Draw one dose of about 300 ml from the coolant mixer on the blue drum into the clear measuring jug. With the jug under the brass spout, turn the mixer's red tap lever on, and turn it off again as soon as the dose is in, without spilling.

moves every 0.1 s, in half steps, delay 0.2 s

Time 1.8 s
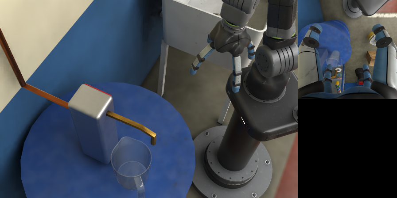C558 R548708409500600500530500405150t500414647i586500647m500586647r414500647e596685475

hold
R500508487501498502500t500501500i499500500m500499500r501500500
R501522468502496506500t500507502i489500503m500489503r511500503
R496542437502492512500t500502500i498500500m500498500r502500500
R490560408505488519500t500506499i495500499m500495499r505500499
R481574390504486524500t500509499i492500498m500492498r508500498
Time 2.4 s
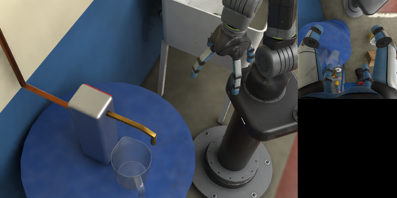C558 R547710404497600501532502405145t500418648i580500648m500580648r420500648e597685473

R471580385506484528500t500510499i491500499m500491499r509500499
R470568407504486524500t500509500i490500500m500490500r510500500
R474548435504490518500t500507500i488500500m500489500r511500500
R483528464502494512500t500506500i488500500m500488500r512500500
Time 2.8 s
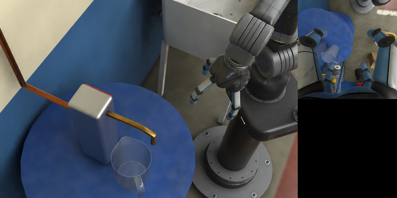C558 R543722387484599504539510408125t500429647i570500647m500570647r430500647e601682460

R485518478501496508500t500506500i490500500m500490500r510500500
R488514483500496506500t500507500i495500500m500495500r505500500
R488512483500496506500t500507500i497500500m500497500r503500500e500500487
R489512483t500500501i493500500m500493500r507500500e498500488
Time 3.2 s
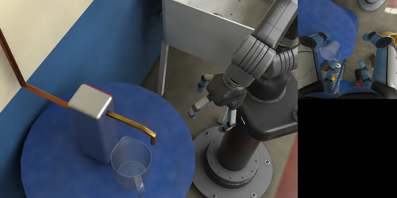C558 R540726382479598505541513410104t500438647i558500647m500558647r442500647e603682454

R489514483500496506500t500510500i478500497m500478497r522500497e498500488
R489514483t500502500i501500500m500500499r500500499e501500485
R490510484500496506500t500502499i507500500m500507500r493500500e497500491
R491504486500496506500m500511501r489500501e479502506
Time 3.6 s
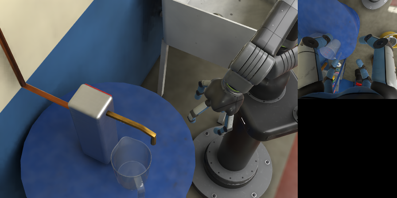C558 R538729379476597505542515411084t500445647i545500646m500545646r455500646e603682452

R491506486500496506500e457504516
R482518481503496508500t500504500i495500500m500495500r505500500e435508513
R469534467504494511500t500505500i495500500m500495500r505500500e417516505
R454548455506490517500t500505500i495500500m500495500r505500500e404522494
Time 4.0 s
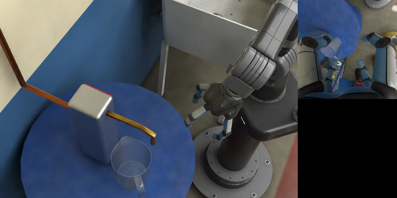C558 R536730377472596504544517412094t500445646i555500646m500555646r445500646e598683454

R442556447506486521500t500507500i495500500m500495500r505500500e401528485
R427566439506482528500t500505500i495500500m500495500r505500500e409532473
R412574438508480533500t500505500i495500500m500495500r505500500
R397578444507476538500t500505500i495500500m500495500r505500500
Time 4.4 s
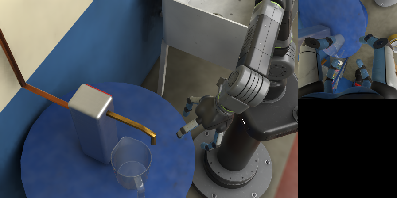C558 R527738370462592506547525415080t500452647i548500646m500548646r452500646e582687452

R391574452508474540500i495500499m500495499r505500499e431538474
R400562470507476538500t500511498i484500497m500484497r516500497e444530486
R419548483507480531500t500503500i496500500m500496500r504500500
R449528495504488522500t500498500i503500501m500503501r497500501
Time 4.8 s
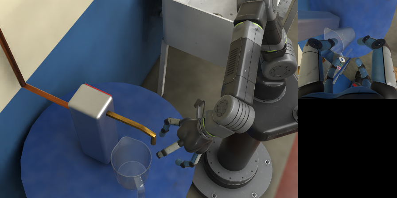C558 R509750362444582504551539424065t500459646i540500645m500540645r460500645e570693447

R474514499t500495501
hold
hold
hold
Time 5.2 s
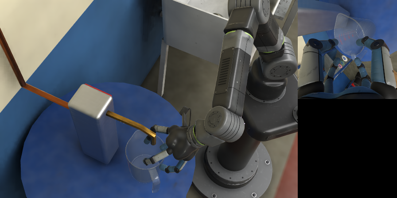C558 R503753361436577503551545427068t500458646i542500646m500542646r458500646e568694447

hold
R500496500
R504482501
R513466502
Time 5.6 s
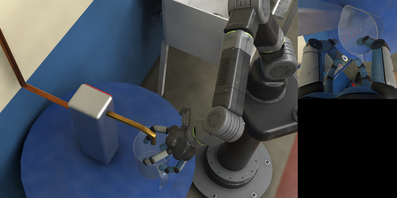C558 R503753362436577503551545427069t500457647i543500646m500543646r457500646e568694447

R534454500
R556450501500498500500
R563454505496488508500e572462527
R561462510493478515500e611450541
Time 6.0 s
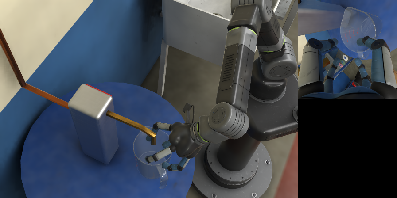C558 R507747362436577502551545427069t500457647i543500646m500543646r457500646e571692448

R547474517492474520500t500501500i499500500m500499500r501500500e615452548
R532486518494476517500e597466544
R520496520496480512500e556484543
R514496521497482510500e520496550
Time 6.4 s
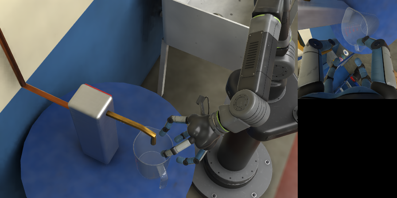C558 R515741363429570491556547432068t500458647i542500646m500542646r458500646e588685455

R510490528496482512500t500501500i499500500m500499500r501500500e489506568
R504482547494478517500e458522607
R495476568490472521500e442542645
R476474592489466523500e442564674
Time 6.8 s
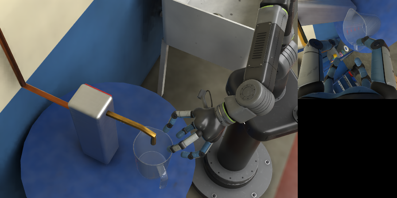C558 R517740367426565482559550437067t500459647i541500646m500542646r458500646e589685465

R457476609488464526500e455586687
R439480618488466526500m500499500r501500500e475600684
R429488620490468525500e491610669
R419492617491470522500e503614648
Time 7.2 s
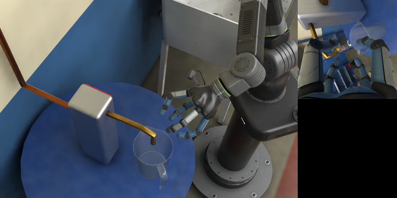C558 R512736383423553464564555446066t500459647i541500646m500541646r459500646e581697494

R413496617491472522500e511618630
R408498614492474520500e515618612
R404500611492474520500e513618593
R402506606492474518500e514606574
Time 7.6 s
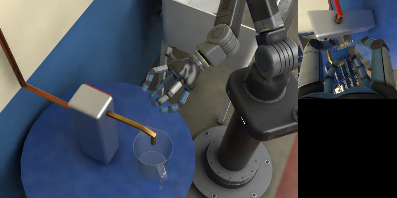C558 R498735401425542449565561454065t500459647i541500646m500541646r459500646e582716517

R398508601492474518500e513588555
R397510593490472521500e496592542
R398510582491472522500e467620533
R412512562489472523500e451632522
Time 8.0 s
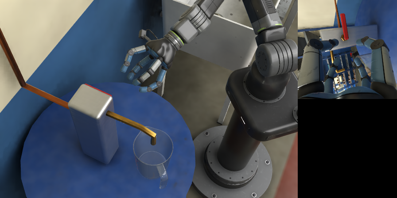C558 R483735418430532437565565461065t500459647i541500646m500541646r459500646e584732527

R433512537491474522500e450612510
R457510518494480517500e466570500
R477506506e482532498
Re493510498
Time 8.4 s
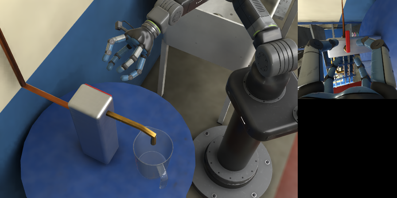C558 R471737426437521425562571467065t500459647i541500646m500541646r459500646e577750530

hold
hold
hold
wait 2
R502500499
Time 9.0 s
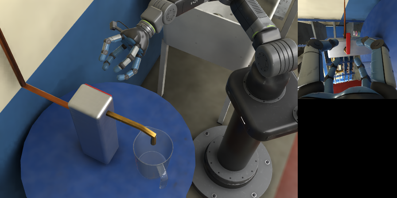C558 R470737426438519424562572468065t500459647i541500646m500541646r459500646e576752530

hold
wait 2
R491504488500498500500e494484494
R482506475t500504499i494500499m500494499r506500499e486466486
R470512460t500502500i498500500m500498500r502500500e477452477
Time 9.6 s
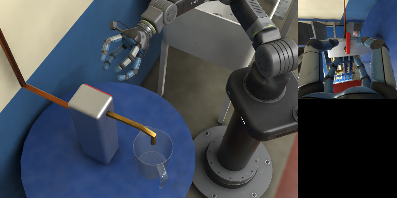C558 R470737426438519424562572468065t500459647i541500646m500541646r459500646e576751530

R461516452t500502500i497500500m500497500r503500500e468446469
R456518450t500509498i488500497m500488497r512500497e463446462
R456516448t500504500i496500500m500496500r504500500e460450459
R460512453t500501500e463462462
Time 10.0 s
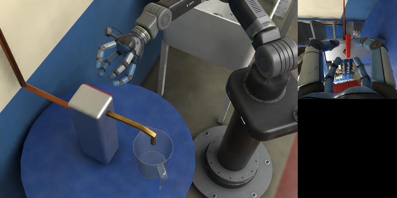C558 R464739419439519423562572469055t500464646i535500646m500535646r465500646e571743525

R466510459t500504499i494500499m500494499r506500499e467474467
R476508468t500500501i500500501m500500501r500500501e474484475
R481506477t500504499i494500498m500494498r506500498e481490482
Rt500499501i503500501m500504501r496500501e490492489
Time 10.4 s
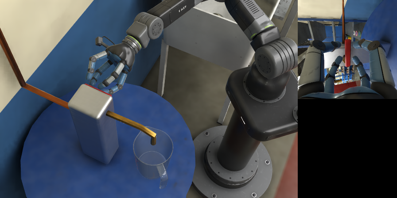C558 R458741412439519423562572469045t500468645i530500645m500529645r471500645e565738520

Rt500499501i503500501
hold
Rt500502501i499500501m500499501r501500501
Rt500508500i492500500m500492500r508500500
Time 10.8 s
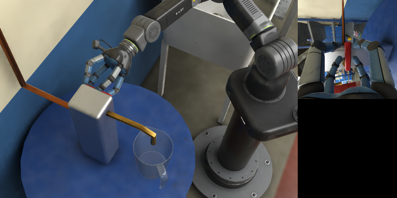C558 R457741410439519423562572469049t500467647i532500646m500532646r468500646e564737519

Rt500503499i497500499m500498499r502500499
Rt500510496i487500495m500487495r513500495
Rt500504500i497500500m500497500r503500500
Rt500502501m500499502r501500502
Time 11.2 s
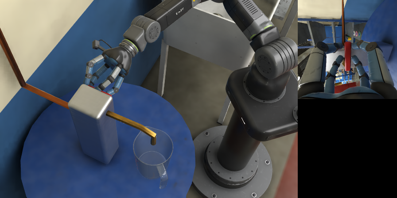C558 R457742410439519423562572468036t500474645i526500645m500526645r474500645e564737519

Rt500500502i506500502m500506502r500500503
R499500498t500502499i497500499m500497499r503500499
Rt500511495i483500493m500483493r516500493
Rt500517491i474500487m500474487r524500487
Rt500512495i481499492m499482492r517501492
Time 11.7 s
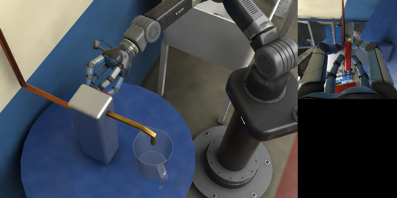C558 R457742410439519423562572468030t500478646i525500646m500525646r478500646e564737518

Rt500509496i487495495m496487494r510504495
Rt500505498i492493498m494491497r503507499
Ri492492497m494491496
Rt500503499i496491499m494495498r499508501
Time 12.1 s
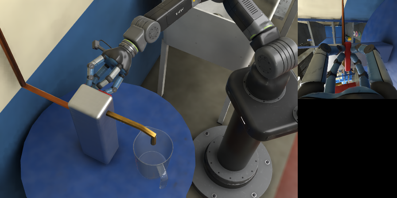C558 R457742410438519424562572468022t500481645i519504644m503519645r484497643e564737518

Rt500501500i499492500m494498499r497508501
hold
Rt500501499i500493499m494498499r499506500
Ri500493500m494499499
R499498498502500506500t500501499i500494500m495500499r500504500
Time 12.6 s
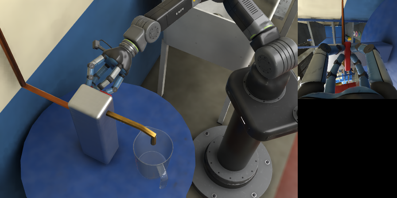C558 R457742410439519423562572468024t500480645i520502645m502521645r480499645e564737519

R499494498507500512500t500503499i497494499m495496498r503504499
R501488497512500521500t500505498i494494498m495492497r507504498
R501482497515500531500t500506497i491493496m496490496r509504496
R503480497518500538500m496491496
R505478496519500542500t500504498i493493497m495492496r506505497
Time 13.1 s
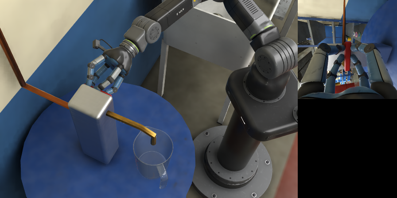C558 R457741410437518424557577471024t500481645i521502645m500521645r480499645e565736518

R507478495522500543500
R507478495522500543500
R509480495522500543500i493492497
R511480494520500544500
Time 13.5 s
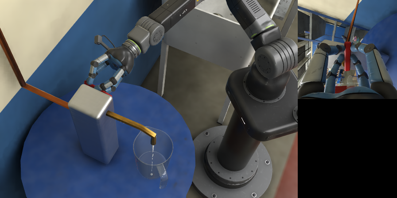C558 R458738410434512426538591481024t500481645i521502645m500521645r480499645e567730517

R511482494520500544500
R512482491520500544500
R512484491522500543500r507506497
R514484491522500543500
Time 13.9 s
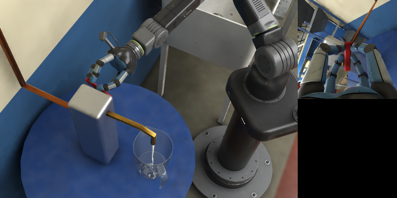C558 R459734409431505427515599493024t500481645i521502645m500521645r480499644e572718513

R514486491521500541500
R514486491521500541500
R516488490521500541500
R516488490522498543500
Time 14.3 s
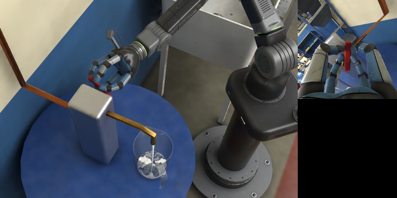C558 R461732408431498428492600505024t500481644i521502645m500521645r480499644e575709506

R516490490519498540500
R514492491517500536500
R510496492511500526500
R506498494508500516500
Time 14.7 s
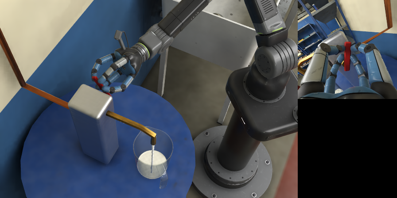C558 R464730406433491427470594517024t500481644i521502645m500521645r480499645e576705503

Ri493491497m495491496r508507497
hold
R499500498
hold
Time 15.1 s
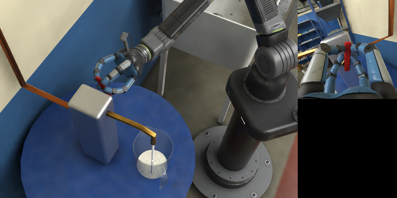C558 R465729406433488426461590521024t500481644i521502645m500521645r480499645e576704502

hold
hold
hold
hold
